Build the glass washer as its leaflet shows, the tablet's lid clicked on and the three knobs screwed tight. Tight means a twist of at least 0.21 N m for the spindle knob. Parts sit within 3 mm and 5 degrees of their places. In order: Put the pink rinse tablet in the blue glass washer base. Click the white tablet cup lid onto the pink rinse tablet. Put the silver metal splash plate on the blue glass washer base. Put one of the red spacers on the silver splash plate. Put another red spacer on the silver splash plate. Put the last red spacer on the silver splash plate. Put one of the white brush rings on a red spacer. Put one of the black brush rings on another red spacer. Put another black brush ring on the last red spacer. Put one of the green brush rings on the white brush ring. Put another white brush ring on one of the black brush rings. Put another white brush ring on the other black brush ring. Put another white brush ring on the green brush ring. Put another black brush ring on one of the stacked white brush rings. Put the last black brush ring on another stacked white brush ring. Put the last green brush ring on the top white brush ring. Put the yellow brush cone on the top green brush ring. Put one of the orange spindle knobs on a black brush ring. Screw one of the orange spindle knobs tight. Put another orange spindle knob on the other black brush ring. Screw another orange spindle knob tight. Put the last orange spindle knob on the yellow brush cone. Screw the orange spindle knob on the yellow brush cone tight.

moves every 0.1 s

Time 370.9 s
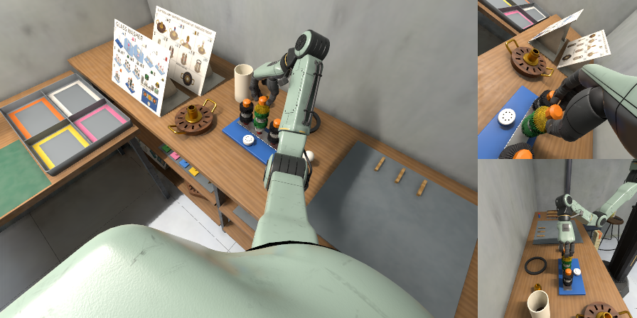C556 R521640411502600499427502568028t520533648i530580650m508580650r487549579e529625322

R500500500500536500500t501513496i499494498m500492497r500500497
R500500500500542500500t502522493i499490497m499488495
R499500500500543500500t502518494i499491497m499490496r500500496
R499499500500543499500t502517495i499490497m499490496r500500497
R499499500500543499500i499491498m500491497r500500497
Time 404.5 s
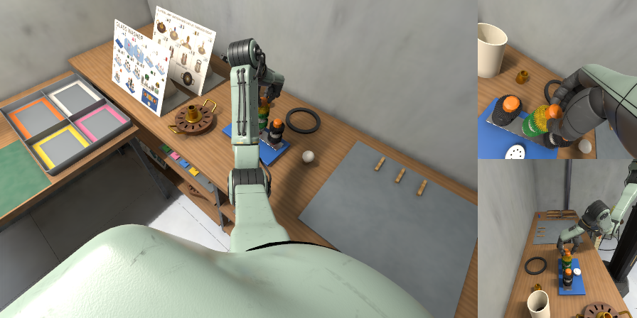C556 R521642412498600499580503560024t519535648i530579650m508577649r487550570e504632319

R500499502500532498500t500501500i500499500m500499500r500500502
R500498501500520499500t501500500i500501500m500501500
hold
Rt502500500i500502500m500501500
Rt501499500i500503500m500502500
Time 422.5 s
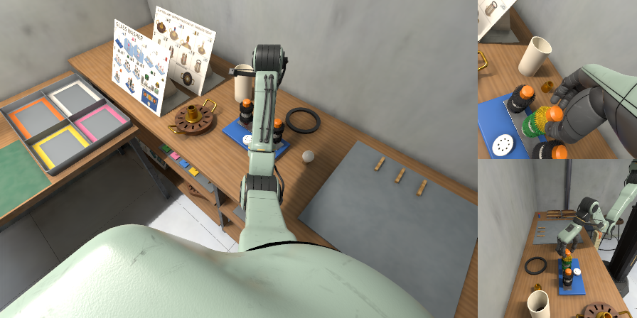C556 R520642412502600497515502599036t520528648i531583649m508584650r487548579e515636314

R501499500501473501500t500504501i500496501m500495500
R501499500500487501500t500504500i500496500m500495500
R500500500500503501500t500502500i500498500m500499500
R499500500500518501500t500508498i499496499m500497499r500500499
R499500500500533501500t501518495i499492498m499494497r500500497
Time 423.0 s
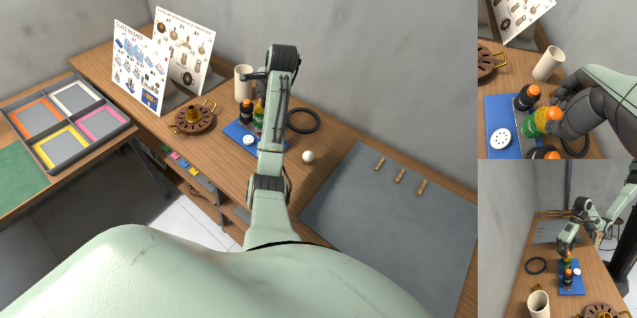C556 R520642412501600498498502600029t520531649i531579650m508579650r487548579e517636314

R499499500500542500500t503526491i498488496m499489495r500500496
R498498500500545499500t504524493m499490496
R499498501500545499500t507523493i498490497m500488496r500500497
R500498500500544499500t511522494r500500497
R501498499500544499500t513519495i499494498m499488496
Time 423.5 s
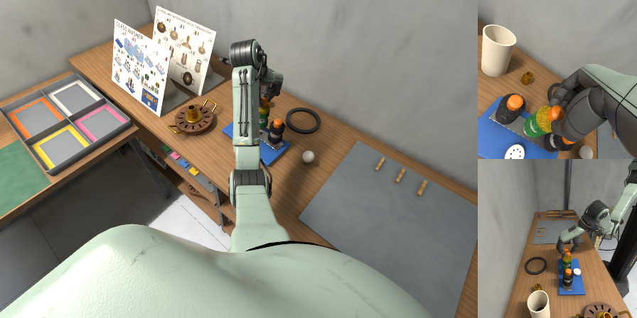C556 R520642412498600498575502566021t510537647i531574649m509580650r487548574e505633317

R501498499500536499500t506508499i499497499m499494498r500500499
R500498499499525499500t501499500i499500500m499500500r500500502
R499497500500514499500
R499498501t502498500i499500499m500502500
Rm500501499
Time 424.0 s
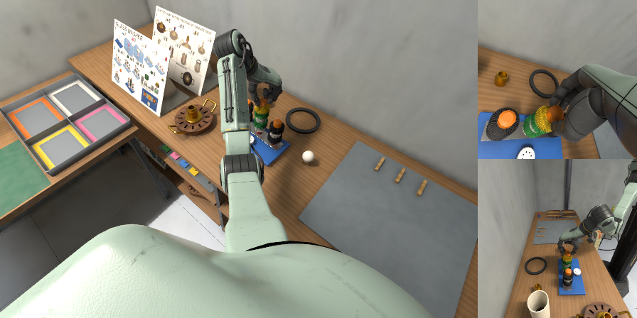C556 R521642412499600499595502532024t510535647i531577649m508580650r487548575e500626323

Rt501498500i500501499m500502499
Rt501496500i500503500m500504500
R500499499t500499500i500501500m500502500
R499489500t501495500i500504500m500504500r500500501
R498476502501499501500t504498501i500502501m500501500r500500502
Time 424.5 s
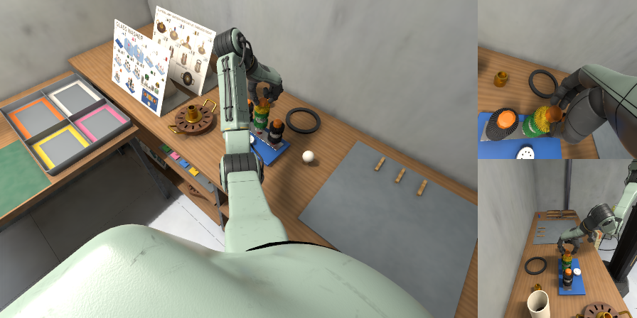C556 R521641412499600499595501531031t511532647i531580649m508584649r487548575e500625324

R490472507505498502500t506494501i500506501m500504500r500500503
R479478511510498503500t506498501i500503501m500501500r500500503
R472484509512500504500t504495501i500506501m500504501
R470485505511502504500t503493500i500508500m500507500r500500502
R479490502507502503500t502490500i500510500m500510500
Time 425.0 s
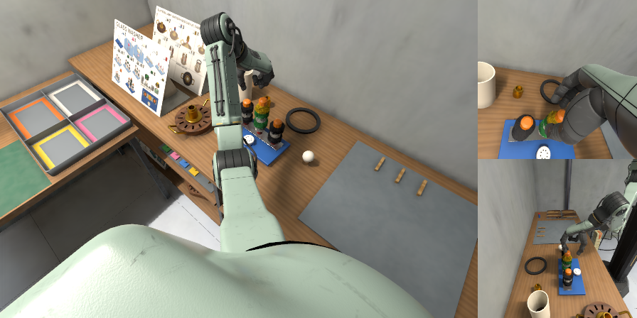C556 R509627417493598516595502532045t518524648i531588650m508589650r487548579e495623325

R492496500t501492500m500506500
hold
hold
hold
hold
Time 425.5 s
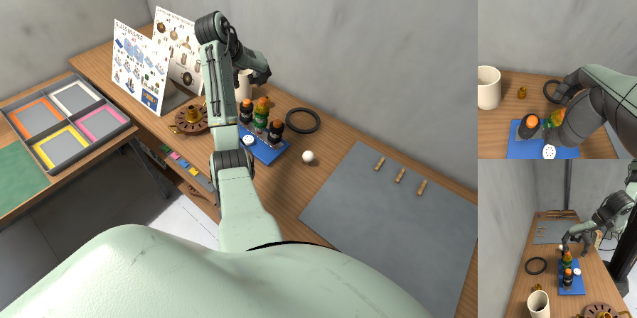C556 R507626418492598518595502532060t519516648i531595650m508596650r487548580e494623324

hold
hold
hold
hold
hold
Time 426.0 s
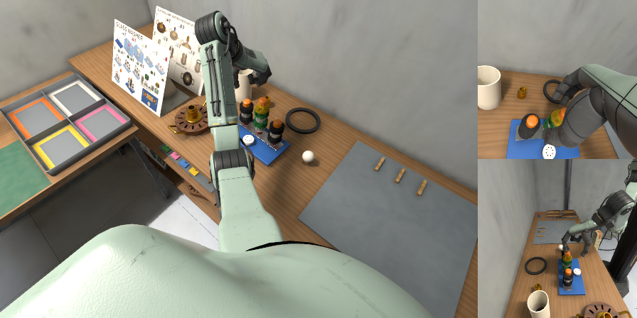C556 R507626418492598518595502532060t519516648i531595650m508596650r487548580e494623324

hold
hold
hold
hold
hold
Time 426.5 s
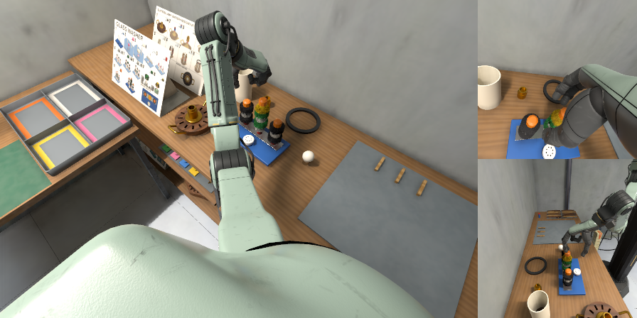C556 R507626418492598518595502532060t519516648i531595650m508596650r487548580e494623324

done
